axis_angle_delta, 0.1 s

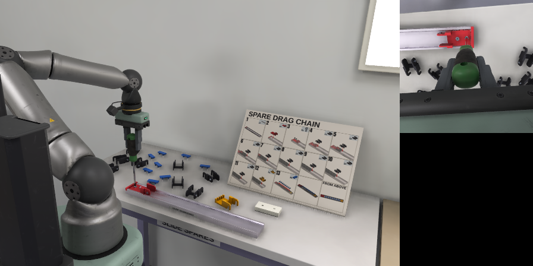R 380 146 179, 0 0 -100, -2 100 0, 32. Base. Camera -469 -567 603, 83 45 -32, 48 -88 2

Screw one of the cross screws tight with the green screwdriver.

position: -0.1 -0.1 -0.3; rotation: 0.00 0.00 -1.00 14.5; gripper: 2.2
base: 0.0 0.0 0.0
